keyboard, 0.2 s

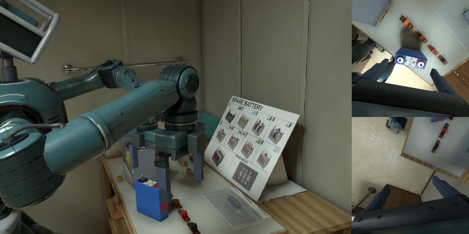R 2 286 605, 0 100 -1, 57 1 82, 110. L -93 355 864, -1 100 1, 75 1 -66, 110. Base. Camera 1289, -1 23 97, 100 5 0

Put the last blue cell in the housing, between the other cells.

L> f4
